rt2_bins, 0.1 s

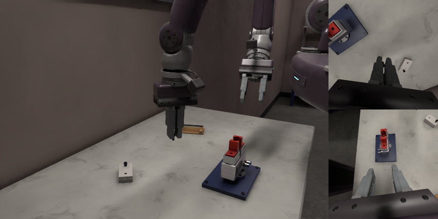R 242 -90 187, 4 61 -79, 100 -7 0, 41. L 411 139 142, 1 0 -100, 82 58 1, 9. Base. Camera 238 702 378, 32 -90 -29, -94 -33 0

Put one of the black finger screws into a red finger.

0 128 128 128 128 128 128 144 107 123 135 127 128 103 255 128 128 128
